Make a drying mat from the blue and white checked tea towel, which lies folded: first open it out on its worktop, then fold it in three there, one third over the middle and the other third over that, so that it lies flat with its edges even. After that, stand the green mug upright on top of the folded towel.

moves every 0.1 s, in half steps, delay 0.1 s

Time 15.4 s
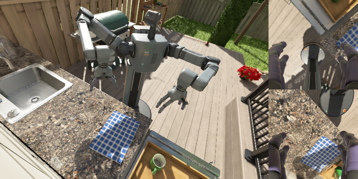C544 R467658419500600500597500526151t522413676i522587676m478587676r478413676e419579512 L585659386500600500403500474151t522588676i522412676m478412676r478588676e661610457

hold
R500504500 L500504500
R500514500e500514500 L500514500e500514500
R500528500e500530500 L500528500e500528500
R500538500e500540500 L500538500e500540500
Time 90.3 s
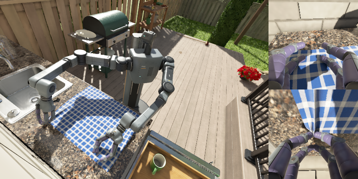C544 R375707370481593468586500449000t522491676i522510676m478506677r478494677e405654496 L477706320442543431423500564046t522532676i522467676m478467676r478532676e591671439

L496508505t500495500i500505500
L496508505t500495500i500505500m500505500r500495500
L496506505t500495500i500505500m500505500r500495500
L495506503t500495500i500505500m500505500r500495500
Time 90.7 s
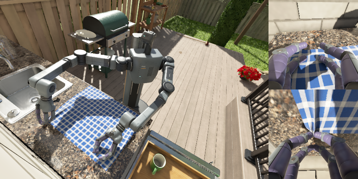C544 R375707370481593468586500449000t522491676i522510676m478506677r478494677e405654496 L476706321442543431423500564032t522525676i522474676m478472676r478526676e591670439

L495506503t500495500i500505500m500505500r500495500
L496506505t500495500i500505500m500505500r500495500
L494508505t500495500i500505500m500505500r500495500
L494508505t500495500i500505500m500505500r500495500
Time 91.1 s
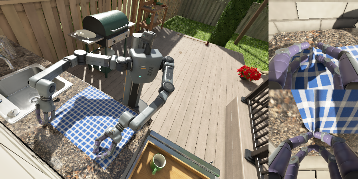C544 R375707370481593468586500449000t522491676i522510676m478506677r478494677e405654496 L475706322442543431423500564019t522518676i522480676m478476676r478521676e591670439

L494508505t500495500i500505500m500505500r500495500
L494508505t500495500i500505500m500506500r500495500
L494508505t500495500i500505500m500506500r500495500
L494508505t500495500i500505500m500506500r500495500
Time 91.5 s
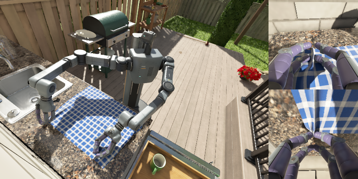C544 R375707370481593468586500449000t522491676i522510676m478506677r478494677e405654496 L474706323442543431423500564007t522512676i522486676m478481676r478515676e591669439

L494508505t500495500i500505500m500506500r500495500
L496508505t500495500i500505500m500506499r500495500
Lt500495500i500505500m500507499r500495500
L498508501t500495500i500506500m500507500r500495500
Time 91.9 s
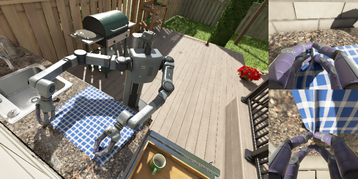C544 R375707370481593468586500449000t522491676i522510676m478506677r478494677e405654496 L473705324442543431423500564000t522507677i522490677m478485677r478510676e591669439

Lt500495499i500507499m500506500r500494500
Li500508498m500504499r500493499
Lt500493497i500509496m500507497r500493497
Lt500486493i500520490m500519491r500483491
Lt500478488i500531483m500530485r500472484
Lt500473484i500538477m500537479r500464478
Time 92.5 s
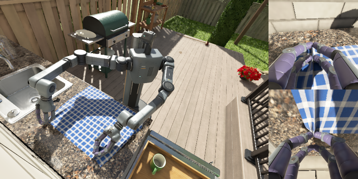C544 R375707370481593468586500449000t522491676i522510676m478506677r478494677e405654496 L472706324442543431423500564000t522504677i522492677m478489676r478508677e590669439

hold
Li500538477
Lt500474485
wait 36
L499490503
L499472507502502499500
L499448512502502499500
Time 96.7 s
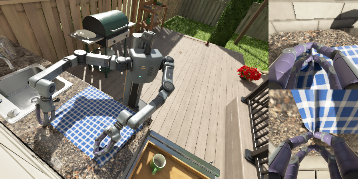C544 R375707370481593468586500449000t522491676i522510676m478506677r478494677e405654496 L472704324442544431424500564000t522504677i522492677m478489676r478508677e591668439

L499432516
L500426518
L499428521
L498428523
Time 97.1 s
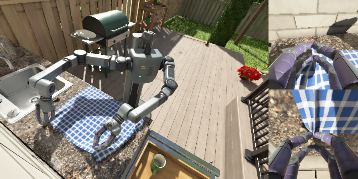C544 R375707370481593468586500449000t522491676i522510676m478506677r478494677e405654496 L472689328442544432424500565000t522504677i522492677m478489676r478508677e594661438

L498428523
L497428524
L497434524
L498458514
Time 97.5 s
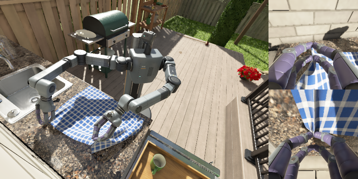C544 R375707370481593468586500449000t522491676i522510676m478506677r478494677e405654496 L471672334442544432424500565000t522504677i522492677m478489676r478508677e598651438

hold
hold
hold
hold
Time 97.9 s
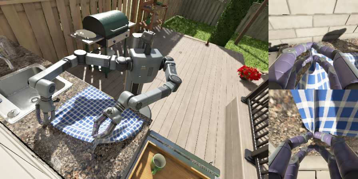C544 R375707370481593468586500449000t522491676i522510676m478506677r478494677e405654496 L471670334442544432424500565000t522504677i522492677m478489676r478508677e598650438

hold
hold
hold
hold
hold
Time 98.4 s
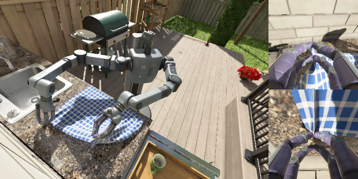C544 R375707370481593468586500449000t522491676i522510676m478506677r478494677e405654496 L471670334442544432424500565000t522504677i522492677m478489676r478508677e598650438

hold
hold
hold
hold
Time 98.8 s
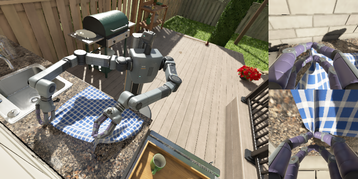C544 R375707370481593468586500449000t522491676i522510676m478506677r478494677e405654496 L471670334442544432424500565000t522504677i522492677m478489676r478508677e598650438

hold
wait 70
R503500501 L500506522
R501498502 L498512544
R498496505 L490520546
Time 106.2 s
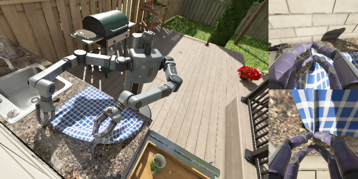C544 R375707370481593468586500449000t522491676i522510676m478506677r478494677e405654496 L471672339442544432424500565000t522504677i522492677m478489676r478508677e601649438

R493496508 L484526535
R488496508e499506503 L478532532
R487496509 L476532528
R488494511 L481534523
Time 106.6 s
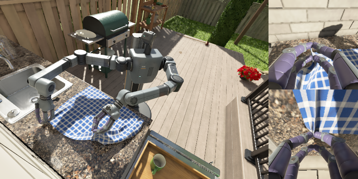C544 R373706372481593468586500449000t522491676i522510676m478506677r478494677e405654497 L467678346442544432424500565000t522504677i522492677m478489676r478508677e601649438

R487494514 L484538522
R487494514 L487540518
R484494513 L486540516
R484494513 L486542516
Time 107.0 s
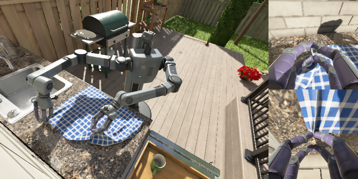C544 R370705374481593468586500449000t522491676i522510676m478506677r478494677e405654499 L464686350442544432424500565000t522504677i522492677m478489676r478508677e600651437

R485494514 L484542517
R485496514 L481536519
R485496514 L478534518
R485496514 L476534519
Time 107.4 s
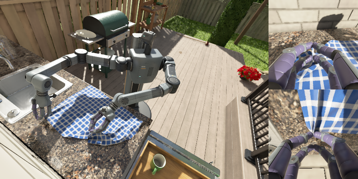C544 R366704378481593468586500449000t522491676i522510676m478506677r478494677e406654501 L459696354442544432424500565000t522504677i522492677m478489676r478508677e596655438

R485496514 L475534522
R483496515 L477534521
R485496514 L479532520
R491498509 L486520512
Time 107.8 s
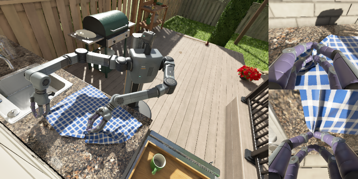C544 R363703381481593468586500449000t522491676i522510676m478506677r478494677e406654503 L454702358442544432424500565000t522504677i522492677m478489676r478508677e592657438

hold
hold
hold
hold
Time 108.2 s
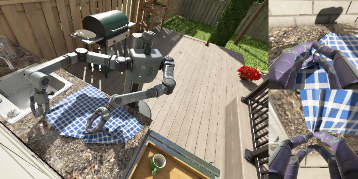C544 R362703381481593468586500449000t522491676i522510676m478506677r478494677e406654503 L453704359442544432424500565000t522504677i522492677m478489676r478508677e591659438

hold
hold
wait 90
R496504493 L501498502t500477486i500534479m500533481r500468480
R493508486 L500496500t500494494i500515490m500515491r500487491
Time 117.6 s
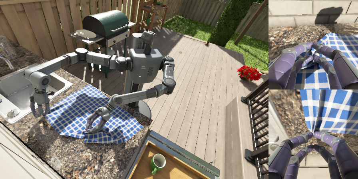C544 R362703381481593468586500449000t522491676i522510676m478506677r478494677e406654503 L453704359442544432424500565000t522504677i522492677m478489676r478508677e591659438

R492510484 L502496499t500516499i500490497m500492498r500511498
R492510484 L500496500t500522500i500479500m500481500r500521500
R492510484 L500496500t500520501i500479502m500478502r500524501
R493510486i500466480r500538476 L501496502t500511500m500486501r500514501
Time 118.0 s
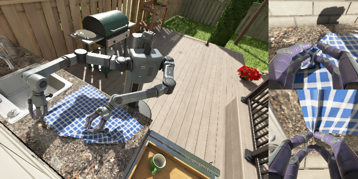C544 R360706377481593468586500449000t522491676i522510676m478506677r478494677e406654499 L453703359442544432424500565030t522525676i522476676m478474676r478525676e591658438

R492506493500500500500t500514492i500477487m500475485r500525485 L501496502m500496500
R494502501t500495498i500501496m500502495r500498495 L500496500t500502500i500498500
R496500505t500481500i500517499m500521498r500479498e499508503 L500496500r500499500
R496498505t500479501i500521501m500522500r500478500 L501490502
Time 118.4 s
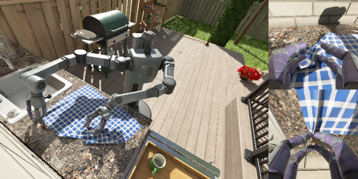C544 R358707377481593468586500449010t522484675i522513674m478511674r478489674e405655498 L453702359442544432424500565039t522529676i522471676m478470676r478530676e591658438

R495498503t500484501 L507464505
R493500504t500495500i500507501m500508501r500492501 L515438508502500499500
R496496505 L530434509503500496500
R497496504t500501500 L546444510504500495500
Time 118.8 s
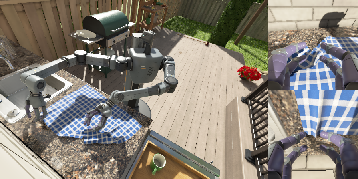C544 R357707377481593468586500449041t522469676i522530676m478529676r478471676e405655498 L455693360442545432424500565040t522530676i522471676m478470676r478529676e593654438

R496498505 L568460510508498494500
R496492502 L586472510512498492500
R501462502500498500500 L595480510512500489500
R509434500501496502500 L596484511512500489500
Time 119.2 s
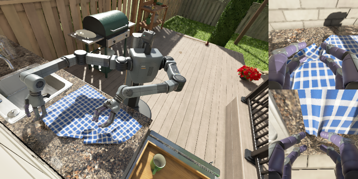C544 R356705378481593468586500449040t522470676i522530676m478529676r478471676e405655498 L471685363445552435423500564040t522530676i522471676m478470676r478529676e606648437

R524432494504490503500 L597488513513498491500
R541446488506482504500 L598492515514498488500
R558466481509476504500e500500478 L596504516516500487500
R571480477510470506500e500504478 L593514519516500487500
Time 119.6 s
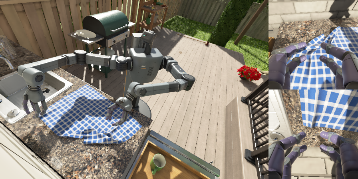C544 R363692376483593469591503459040t522470676i522530676m478529676r478471676e405653496 L492683366450562439423500563040t522530676i522471676m478470676r478529676e624644440

R578484473510466506500 L594520521516498487500
R581482474510466506500 L593522524516498487500
R582486476513466507500 L592528525518498486500
R581486474512466505500 L593528524518498486500
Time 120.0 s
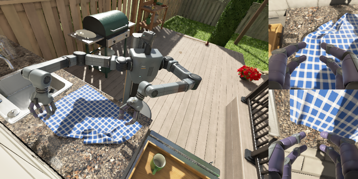C544 R380688370485595472598510484040t522470676i522530676m478529676r478471676e406653491 L513688371457573446422500563040t522530676i522471676m478470676r478529676e639645444

R581486474512466505500 L592528522518500486500
R579484475510466506500 L585528521516500487500
R582484476510466506500 L553518515
R574486478512468505500 L519508506
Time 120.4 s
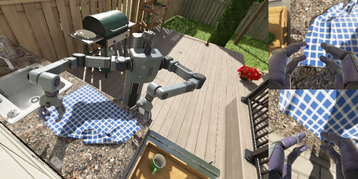C544 R401685364488597477598516514040t522470676i522530676m478529676r478471676e407653480 L532694377464581454422500562040t522530676i522471676m478470676r478529676e653647451

R544494484506480504500 L500504500504500498500
R512500494503494501500 L497502499
hold
hold
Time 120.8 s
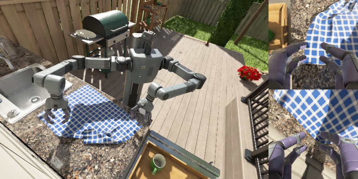C544 R406684362488597480596517523040t522470676i522530676m478529676r478471676e408653476 L532694377464582456422500563040t522530676i522471676m478470676r478529676e652647450

hold
hold
L502502499
R502500499 L502500499
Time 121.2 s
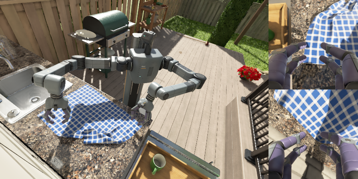C544 R406684362488597479596517523040t522470676i522530676m478529676r478471676e408653476 L533694377464582456422500562040t522530676i522471676m478470676r478529676e652647451

hold
L502500499
hold
hold
R520504499506474508500i500499500m500498500r500502500 L501504502
